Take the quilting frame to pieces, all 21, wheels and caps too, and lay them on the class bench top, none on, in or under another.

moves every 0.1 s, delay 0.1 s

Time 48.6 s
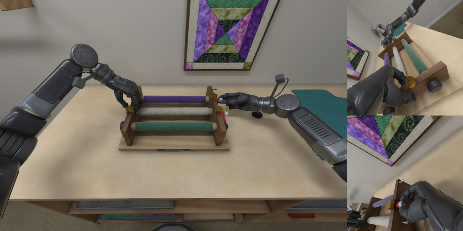C544 R553588365401513495500535594009t515534624i524561625m506556623r490540562l479539556e618583267 L457587351501600500400501498011t514465623i526439626m507438626r490457556l478458550e397567292 E500536

R516499500t503523490i497487495m499493497r500500497l500500498 Lt504464481m499520490
R521499499t503523490i498486495l500500498 Lt504465481i495525489m499519491
R532498498500501497500t502514494i498487495m501498499r500501497l500501498 Li496524489m499518491
R543498498499501491500t502511496l500501498 Lt504466482i495525489
R550499497497503479500m501500500e514472495 Lt503467484i488526488m497515493
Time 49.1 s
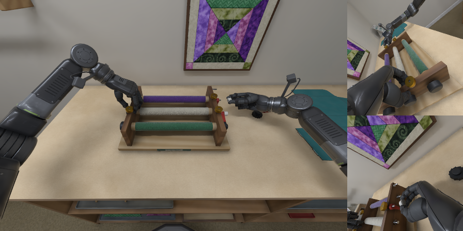C544 R565589365401516497502535594005t515538622i525563626m506554622r490540558l479540553e620582265 L457587351501600500400501497011t515466623i532440626m509439625r490457556l478458550e397567291 E500536

R551501495495504464500r499501499l500501499e515461497 Lt502469486i489525489m496512495
R551502494494506454500t503514495i496484495m500498500 Lt504468484i498521491m497513494
R551503495493507451500t503516495r500501499l500501499 Lt505466483i495523490m498516493
R549504495493508450500t504518493i496483494m500496499r500502499
R548505496493507450500t504521492i496481493m500496498 Lt505465482i495525489m498517492
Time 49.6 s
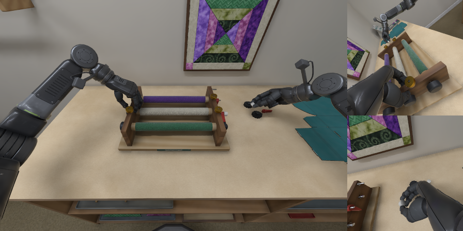C544 R593593363433574500534532589006t515537623i525562626m506554623r490542556l478541551e626566264 L456587351501600500400501498012t514465623i523439626m507438626r490457556l478458550e396567292 E500536

R546508496493507450500t504522491i496480492m499495498 Lt507462479m499519490
R542514497493506453500t504523490i496479492 Lt507461477i497526488m499520489
R533521497494505461500 Lt506461478i494527487m498519490
R521532497496503474500e495505507 Lt505463480m496515493
R509533498498501487500t506522491i496478491 Lt504464481i494526488m495514494
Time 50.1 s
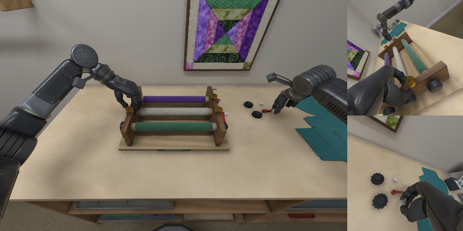C544 R617602361502600493559504581003t513539622i524563626m505551622r490543556l478541551e624560268 L456587351501600500400501498011t515465623i525439626m511439625r490457556l478458550e397567292 E500536

R502523499500500495500t506518493i496478491m501500500 Lt504466482i494525489
R499510499t503509497i498489497 Lt505467484i495524490
Rt500500499i499500500m499500500 Lt505467483i496523490
Rt500499500i499502500m500501500 Lt506466483m497516493
Rt500499500i499502500m500502500 Lt507464481i501523491m497517492
